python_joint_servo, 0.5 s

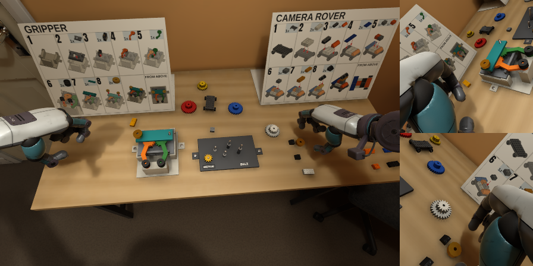R joints -26 101 57 90 105 -48 -16, 757 -573 57, 1 0 -100, 93 36 2, 39, tips 22 17 144, 22 99 145, 9 54 93. L joints 143 54 -97 126 76 -63 47, 654 91 150, 1 0 -100, -85 52 -1, 16, tips 24 -32 133, 26 -84 135, 9 -54 93. Torso joints 287. Base. Camera 456 -234 601, 49 1 -87, 3 -100 0
right.servo_j([-0.449, 1.767, 0.989, 1.577, 1.829, -0.833, -0.273])
right.gripper.move(0.039)
right.move_thumb(0.022, 0.017, 0.144)
right.move_index(0.022, 0.099, 0.145)
right.move_middle(0.009, 0.054, 0.093)
left.servo_j([2.502, 0.944, -1.688, 2.207, 1.331, -1.092, 0.814])
left.gripper.move(0.016)
left.move_thumb(0.024, -0.032, 0.133)
left.move_index(0.026, -0.084, 0.135)
left.move_middle(0.009, -0.054, 0.093)
torso.move(0.287)
base.move(0.000, 0.000, 0.000)

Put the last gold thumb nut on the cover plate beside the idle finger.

right.servo_j([-0.491, 1.787, 0.963, 1.564, 1.841, -0.766, -0.286])
right.gripper.move(0.027)
right.move_thumb(0.024, 0.026, 0.133)
right.move_index(0.025, 0.090, 0.135)
right.move_middle(0.009, 0.054, 0.092)
left.move_index(0.026, -0.083, 0.135)
